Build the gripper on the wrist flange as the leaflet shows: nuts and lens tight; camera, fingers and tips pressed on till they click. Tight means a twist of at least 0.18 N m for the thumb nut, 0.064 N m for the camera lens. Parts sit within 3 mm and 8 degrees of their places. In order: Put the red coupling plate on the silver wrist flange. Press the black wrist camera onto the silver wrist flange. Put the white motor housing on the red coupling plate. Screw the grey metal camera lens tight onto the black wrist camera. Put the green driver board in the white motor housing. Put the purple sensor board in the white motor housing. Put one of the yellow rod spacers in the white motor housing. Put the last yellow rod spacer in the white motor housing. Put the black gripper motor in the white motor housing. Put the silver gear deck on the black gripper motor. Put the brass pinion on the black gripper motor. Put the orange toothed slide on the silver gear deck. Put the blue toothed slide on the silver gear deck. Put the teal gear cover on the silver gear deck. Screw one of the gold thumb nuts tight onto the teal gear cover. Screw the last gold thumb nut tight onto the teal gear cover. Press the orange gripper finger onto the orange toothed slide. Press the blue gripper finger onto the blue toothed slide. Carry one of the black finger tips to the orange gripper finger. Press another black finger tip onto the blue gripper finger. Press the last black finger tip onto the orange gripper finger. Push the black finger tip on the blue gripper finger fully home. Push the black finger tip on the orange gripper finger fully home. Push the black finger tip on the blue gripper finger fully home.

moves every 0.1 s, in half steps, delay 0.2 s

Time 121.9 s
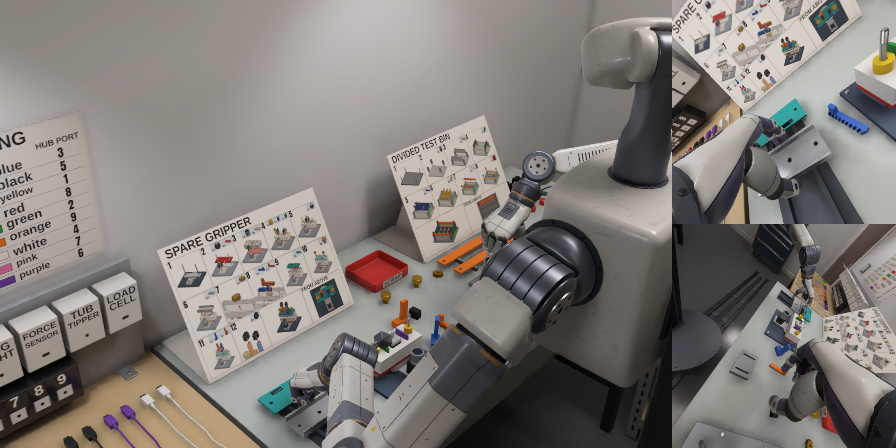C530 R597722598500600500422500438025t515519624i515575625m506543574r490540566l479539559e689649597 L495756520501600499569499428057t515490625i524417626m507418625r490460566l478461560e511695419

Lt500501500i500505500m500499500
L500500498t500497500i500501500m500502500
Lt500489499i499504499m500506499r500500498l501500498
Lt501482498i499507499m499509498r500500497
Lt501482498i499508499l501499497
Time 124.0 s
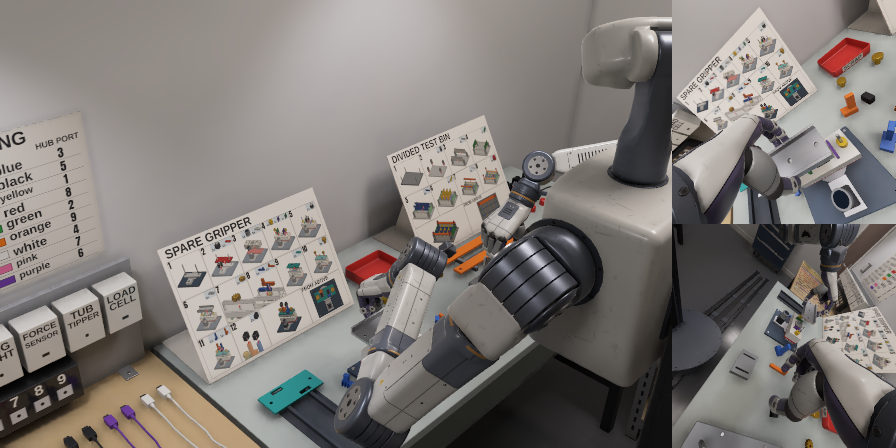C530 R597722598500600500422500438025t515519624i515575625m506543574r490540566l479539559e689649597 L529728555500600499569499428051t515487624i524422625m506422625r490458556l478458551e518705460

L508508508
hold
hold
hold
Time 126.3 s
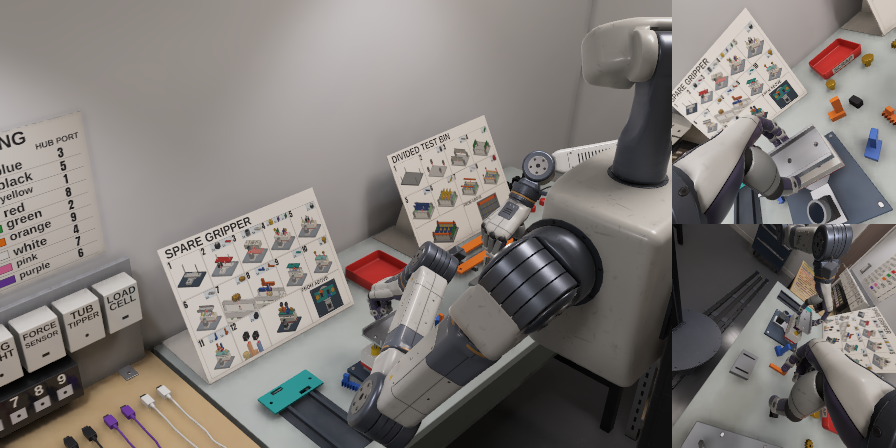C530 R597722598500600500422500438025t515519624i515575625m506543574r490540566l479539559e689649597 L533735560500600500570500428051t515487624i524422625m506422625r490458556l478458551e523707466

L500502500t502482498r500499500
L500502504
L500502502
L500502500
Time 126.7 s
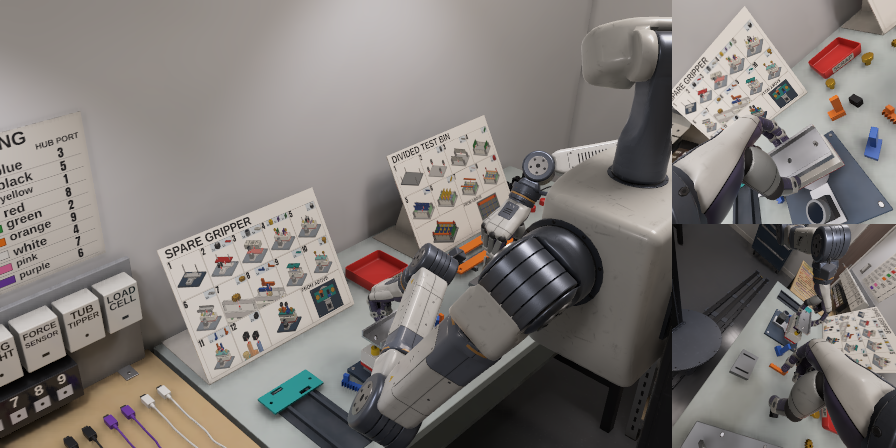C530 R597722598500600500422500438025t515519624i515575625m506543574r490540566l479539559e689649597 L533735560499600500570500428051t515487624i524422625m506422625r490457556l478458551e523707465

hold
hold
hold
L500506500
L500512500
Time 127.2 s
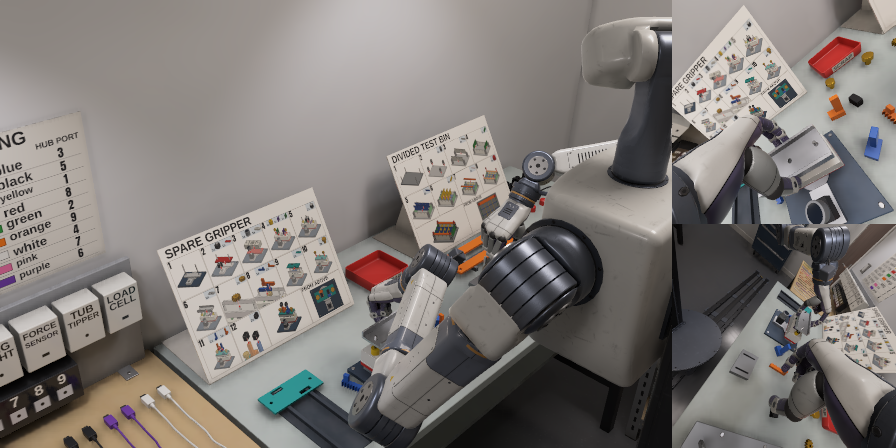C530 R597722598500600500422500438025t515519624i515575625m506543574r490540566l479539559e689649597 L533736560499600500570500428051t515488625i524422625m506422625r490457556l478458551e523707465

L500518500
L500516500
L500514498
L500510500
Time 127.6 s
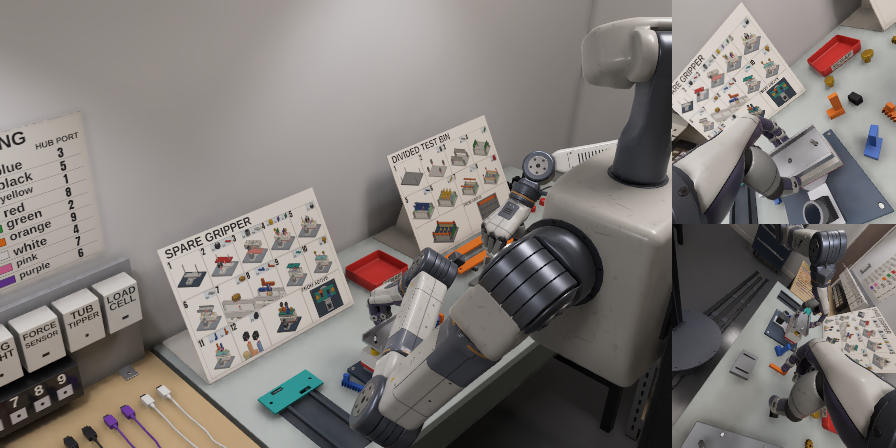C530 R597722598500600500422500438025t515519624i515575625m506543574r490540566l479539559e689649597 L533738560499600500570500428051t515488625i524422625m506422625r490457556l478458551e524707465

L500506500
hold
hold
hold
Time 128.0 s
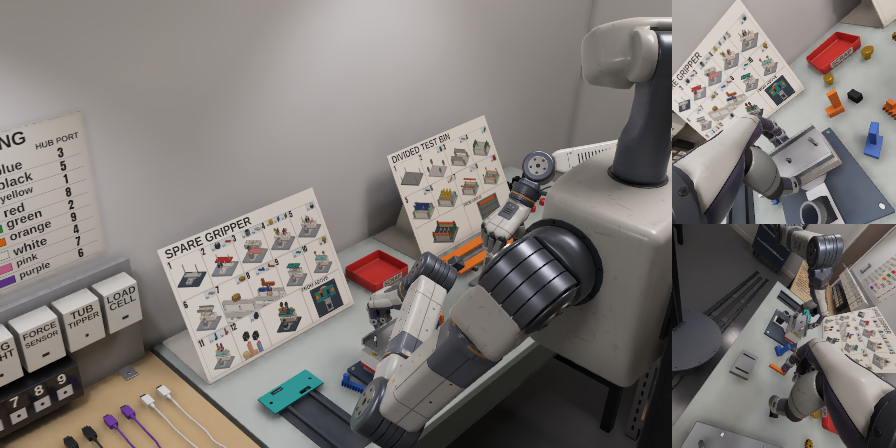C530 R597722598500600500422500438025t515519624i515575625m506543574r490540566l479539559e689649597 L533740560499600500570500428051t515488625i524422625m506422625r490457556l478458551e524708464

R491510516500510500500 Lt501486498i500506499m500507498
R479524535500522500500 L500498500t500495500i500502500m500502500
R462542565500540500500 L500496500t500501500i500499500m500499500
R449556588500554500500 L500494500t500503500i500497500m500497500
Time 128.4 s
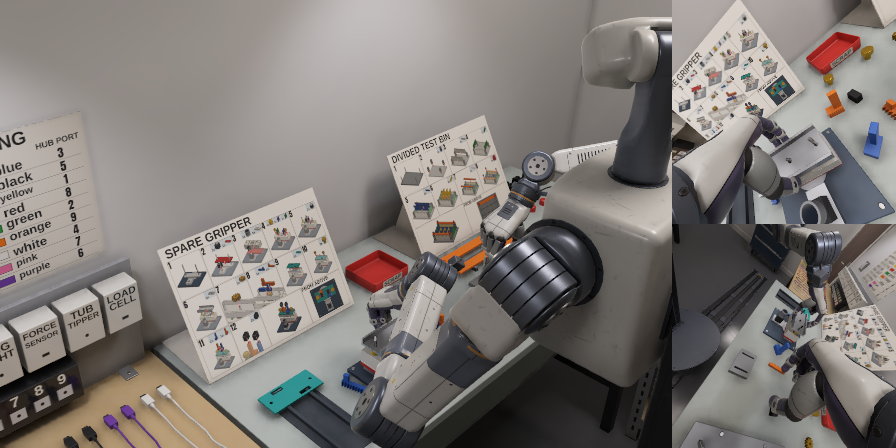C530 R596723599500600500420500441025t515519624i515575625m506543574r490540566l479539559e689650597 L533740560499600500570500428051t515488624i524422625m506422625r490457556l478458551e524708464

R441566602500564500500 L500480500t500505500i500495500m500495500
R439570606502568500500e441536516 L498464498500502500500t500507500i500491500m500491500r500502503l500502504
R436570608502570500500e433536516 L490452488500510500500t500504500i500493500m500493500r500503504l500501503
R436568610502570502500e425536516 L479452469500520500500i500496500m500496500r500501505l501502506e455478469
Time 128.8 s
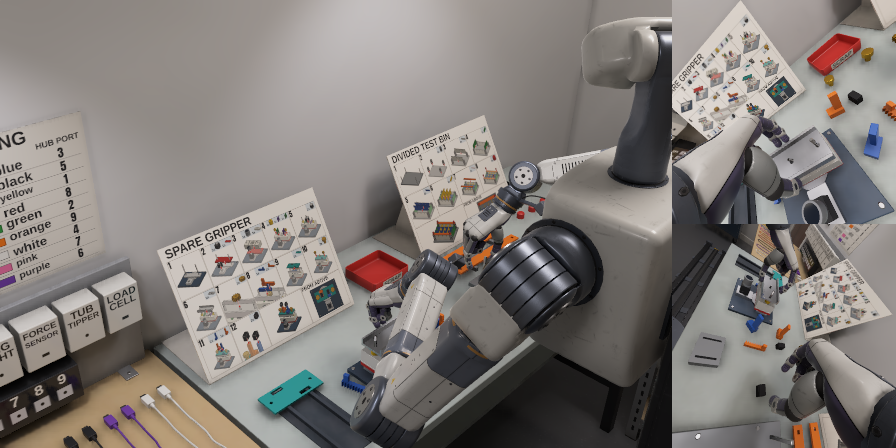C530 R586734616500600499404500472025t515519624i515575625m506543574r490540566l479539559e682656600 L533738560499600500570500428060t515492625i524417626m506417625r490457556l478458551e524707464

R437568606502568502500 L458464437500542500500r500501503e427464418
R439564600504564500500 L439476408500562498500l500500503e406444369
R451550580504552500500 L428484386500576498500r500500502l500500502e401418337
R464536559504538500500 L424484379500580498500r500500502l500501502e407390331
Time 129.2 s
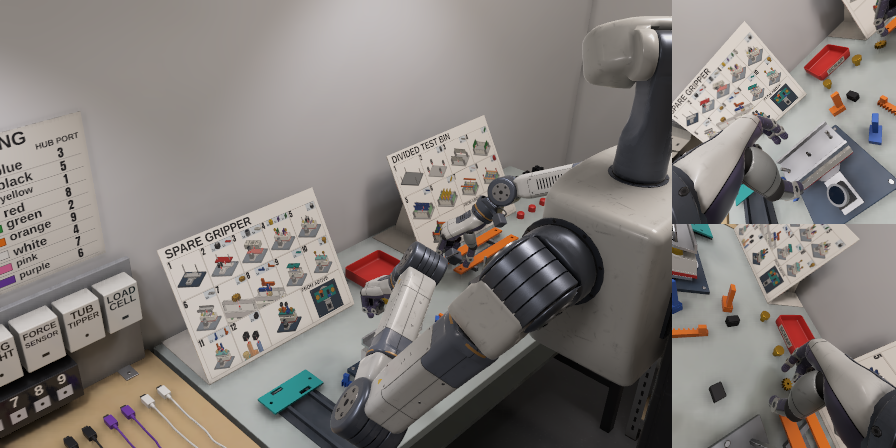C530 R575747636500600499401500516025t515519624i515575625m506543574r490540566l479539559e668663603 L528730552499600500555501417068t515495625i524412626m506412625r490459562l479460557e516704459

R483520533502522500500 L426482380500582498500r500500502l501501502e425370343
R494512514502510500500 L426482382500582498500r500500502
R502506504 L426482388500578498500t500499500r500500502
L427484394500572498500r500500502
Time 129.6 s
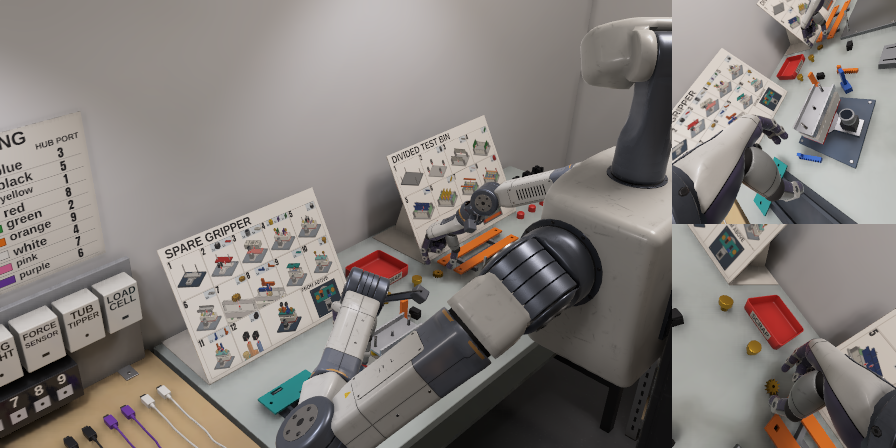C530 R569753646500600499408500538025t515519624i515575625m506543574r490540566l479539559e656668603 L514727530499600499506500400068t515495625i524412626m506412625r490460564l479461559e499685429

L429486396500570498500
L427486396500570498500
L437486408500562498500
L452488428500550498500
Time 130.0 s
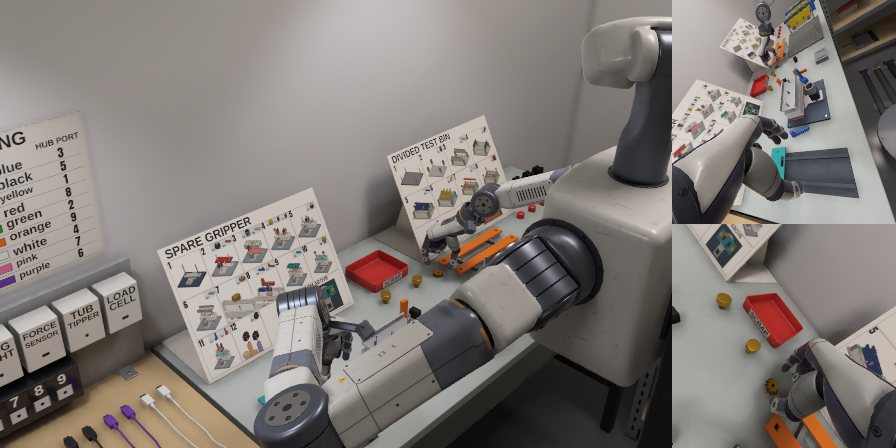C530 R569754646500600500408500539025t515519624i515575625m506543574r490540566l479539559e655668603 L501724510499600500459499409068t515494625i524412626m506412625r490460566l479461559e494663410

L471494455500532498500
L487498480
hold
hold
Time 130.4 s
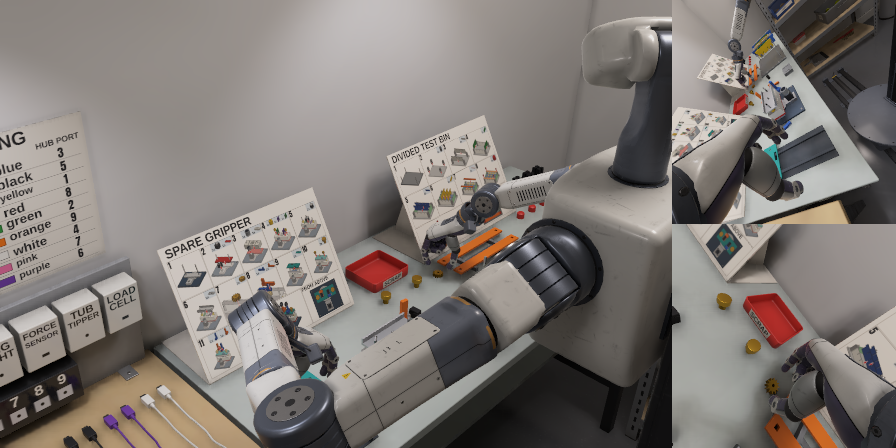C530 R569754646500600500408500539025t515519624i515575625m506543574r490540566l479539559e655668603 L492722498500600501435500424068t515494625i524412626m506412625r490460566l479461559e494656405

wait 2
R498510500
R498522502500498500500
R498530500
R500530500
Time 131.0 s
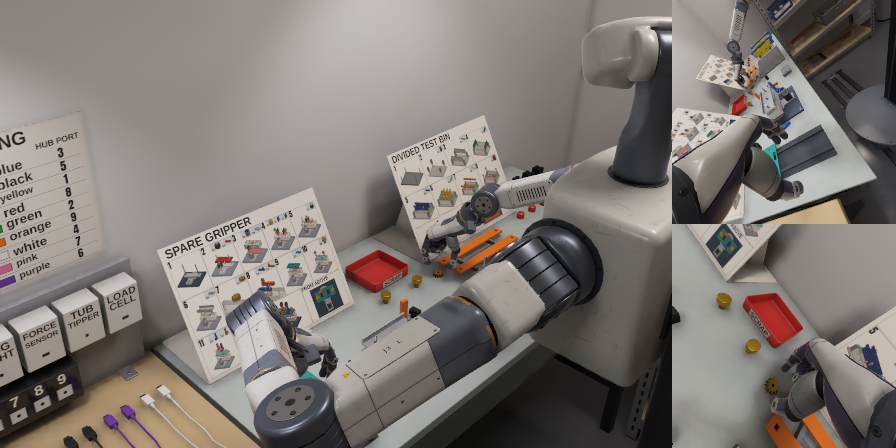C530 R569754647500600500408500539025t515519624i515575625m506543574r490540566l479539559e655668603 L492722497500600500434500425068t515494625i524412626m506412625r490460566l479461559e494656405

R500522500
R500514500
hold
hold
